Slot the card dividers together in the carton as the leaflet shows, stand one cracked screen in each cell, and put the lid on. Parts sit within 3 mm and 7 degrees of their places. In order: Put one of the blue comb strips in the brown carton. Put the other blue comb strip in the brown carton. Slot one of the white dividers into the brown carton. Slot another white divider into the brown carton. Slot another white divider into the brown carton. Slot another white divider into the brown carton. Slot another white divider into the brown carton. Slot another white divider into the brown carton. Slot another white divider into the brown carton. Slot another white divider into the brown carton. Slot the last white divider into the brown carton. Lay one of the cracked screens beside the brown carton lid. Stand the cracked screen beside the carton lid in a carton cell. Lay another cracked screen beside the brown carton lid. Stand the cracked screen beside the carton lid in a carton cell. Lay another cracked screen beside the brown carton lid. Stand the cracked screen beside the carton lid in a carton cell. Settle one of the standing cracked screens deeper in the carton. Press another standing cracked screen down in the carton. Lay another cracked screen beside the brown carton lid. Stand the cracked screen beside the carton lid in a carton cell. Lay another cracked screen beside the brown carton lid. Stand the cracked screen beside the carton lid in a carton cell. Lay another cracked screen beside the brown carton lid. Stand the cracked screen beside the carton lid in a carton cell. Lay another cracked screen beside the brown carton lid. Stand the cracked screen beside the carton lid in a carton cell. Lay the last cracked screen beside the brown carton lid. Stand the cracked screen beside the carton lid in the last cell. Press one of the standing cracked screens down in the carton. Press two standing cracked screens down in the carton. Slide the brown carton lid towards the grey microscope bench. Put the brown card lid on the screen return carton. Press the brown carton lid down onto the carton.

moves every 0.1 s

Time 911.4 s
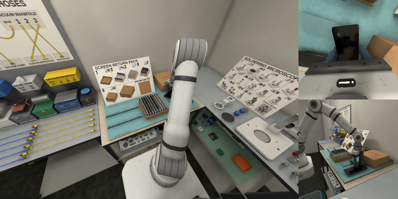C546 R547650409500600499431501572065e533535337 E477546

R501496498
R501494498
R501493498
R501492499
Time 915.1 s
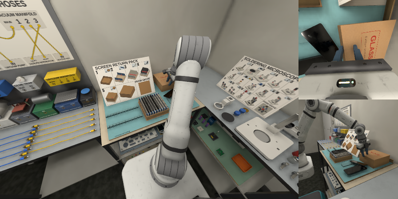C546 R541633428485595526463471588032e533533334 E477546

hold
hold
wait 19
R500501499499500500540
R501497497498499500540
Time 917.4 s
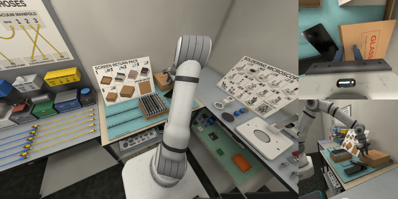C546 R541633428485595526463470588028e533532333 E477546

R502493494498499500540
R503491492498498499540
R503493489497495498540
R504498488495493496532
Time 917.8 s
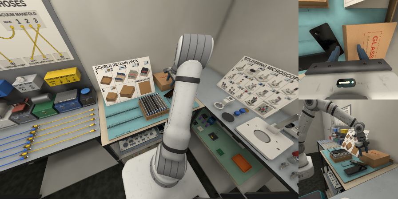C546 R542630424486597521458475587059e533531331 E477546

R505499485493490494500
R505498482492488493500
R506498479491486492500
R507499479491487492500
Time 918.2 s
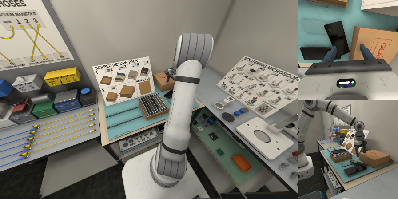C546 R544630417492599510443487581077e532530330 E477546

R506500481492488493500
R504502485493490495500
R503510489495494497500
R503517492498497498500
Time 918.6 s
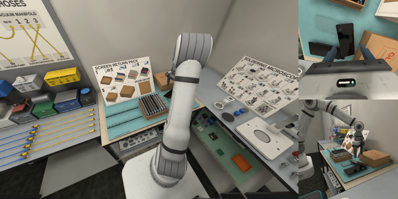C546 R546631411499600500432499573077e532530330 E477546

R502522495
R501522497
R500522499
R500522500
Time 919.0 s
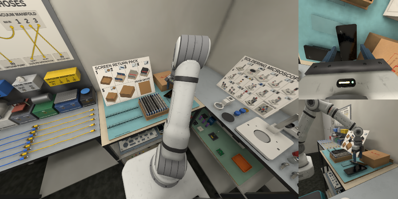C546 R547640410500600500431500573077e532532332 E477546

R500520500
R500517500
R500513499
R500510499
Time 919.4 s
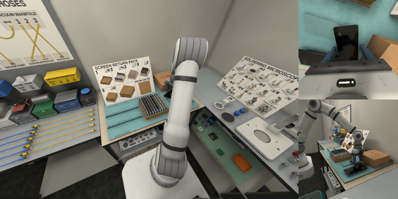C546 R547647409500600500431500573077e533534336 E477546

R500508500
R500507500
R500504500
hold
hold
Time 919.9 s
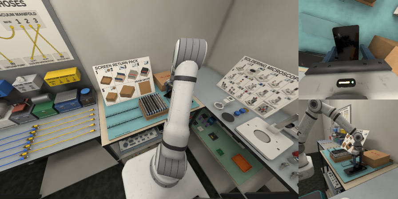C546 R547650409500600500431500573077e533535337 E477546

R500501500500500500494
hold
hold
R500501500500500500494
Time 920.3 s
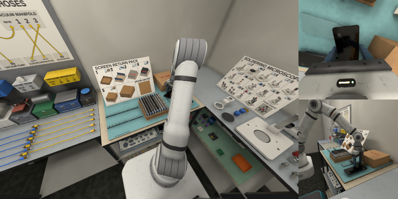C546 R547650409500600500431501573067e533535337 E477546

hold
R500501500500500500494
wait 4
R500499499
R500498498
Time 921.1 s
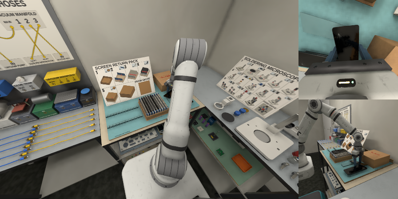C546 R547650409500600500431501573065e533535337 E477546

R501496497
R502495497
R503496496
R503497495
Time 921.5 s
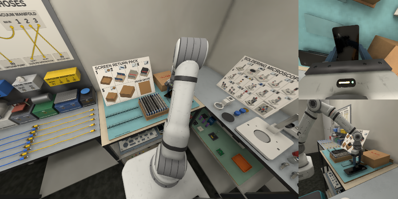C546 R547649408500600499431501573065e533534335 E477546

R503496494
R503496493
R504497493
R504498493
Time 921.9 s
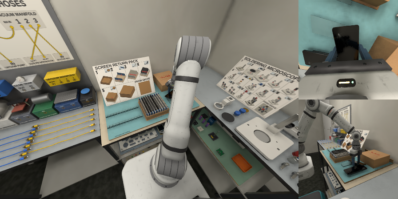C546 R549647405500600500431501573065e534533333 E477546

R504497494
R504497493
R504497493
R503498493
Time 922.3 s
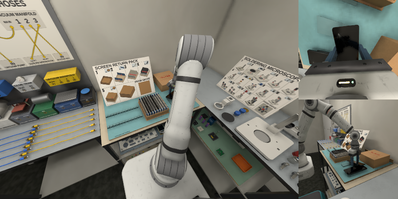C546 R551646403500600500431501573065e534531331 E477546

R503499494
R503500493
R503499494
R502499495
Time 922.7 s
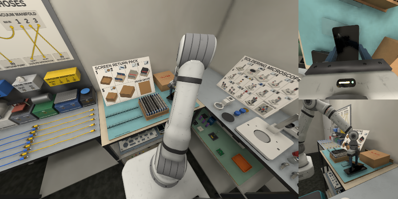C546 R551646400500600499431501573065e534530329 E477546

hold
R501500499
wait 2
R500500500
R500501500
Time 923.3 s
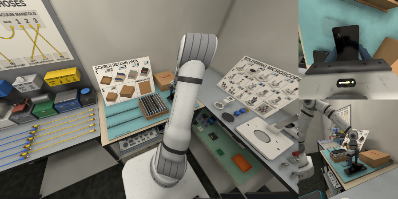C546 R552646399500600499431501573065e534530329 E477546

R500502500
R500502500
hold
hold
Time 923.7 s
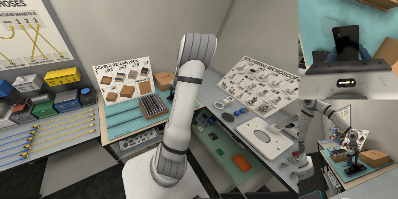C546 R552647400501600500431501573065e535530329 E477546

R500501500500500501514
R500501500500500501512
hold
hold
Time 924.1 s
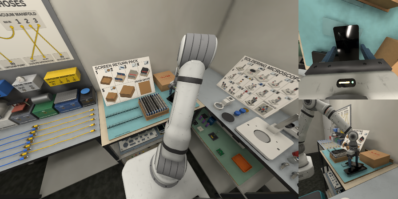C546 R552647399500600500431500573079e535530329 E477546

hold
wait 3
R501499500501500498500
R501499500502500497500
R501498501503500496500
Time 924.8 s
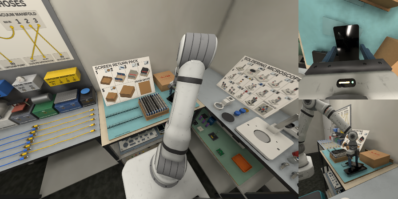C546 R552647400502600502431500573077e534530329 E477546

R502499501504500495500
R502499501504500495500
R501499501503500496500
R501499501502500498500
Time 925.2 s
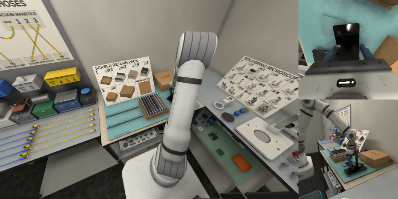C546 R553647400508599506431501573077e533529327 E477546

hold
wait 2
R500500500500500500492
hold
hold
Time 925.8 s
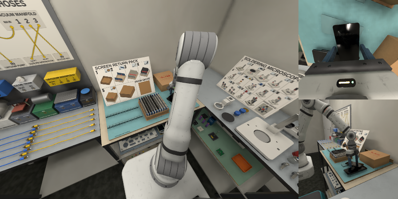C546 R553647400509599507431501573077e533528327 E477546

R500500500500500500492
hold
R500500500500500500492
hold
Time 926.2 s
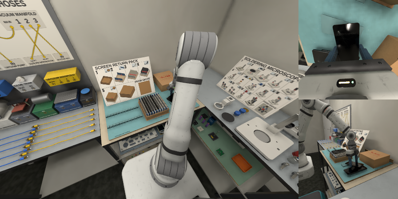C546 R553647400509599507431501573067e533529327 E477546

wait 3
R500497500
R500494500
R500492500
R500492499
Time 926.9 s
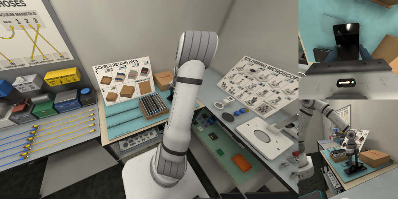C546 R553645400509599507431501573067e533528326 E477546

R500492500500502500500
R499492501499503501500
R499490502499505501500
R498489502499506502500
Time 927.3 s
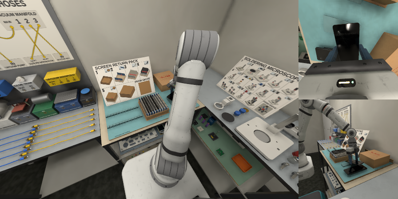C546 R553641400508600506434501576067e532527325 E477546

R498486502499508502500
R498484503499509503500
R498481503498510503500
R498480503498511503500
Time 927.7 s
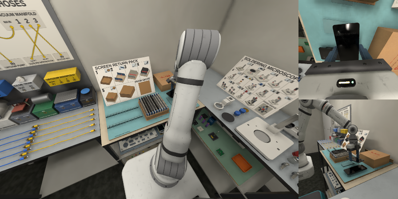C546 R552635402505600503444500583067e532527323 E477546

R498480503498512503500
R498482504498511503500
R496485510498509503500
R494489516499506502500
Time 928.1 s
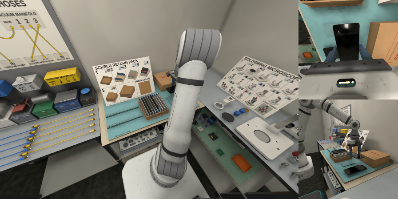C546 R551627404501600500458500591067e532527323 E477546

R491494524500504501500
R490498528
R490501531
R490501531
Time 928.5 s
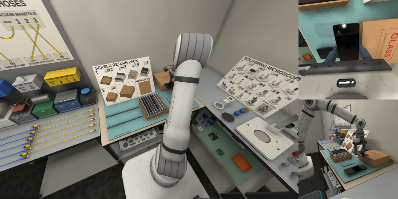C546 R548626413500600500461501592067e532531331 E477546

R490500529
R491499526
R492500522
R494502517
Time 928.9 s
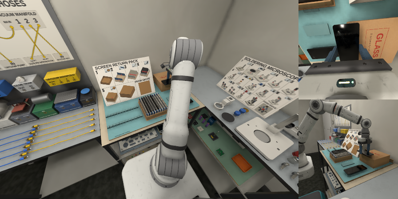C546 R543626426500600500461500592067e531537339 E477546

R497506510
R498510505
R499509502
R500507500
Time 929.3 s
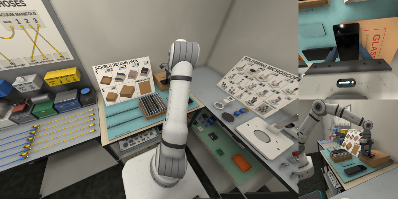C546 R542629429500600500461500592067e530539342 E477546

R500505499
R500504499
R500503500
hold
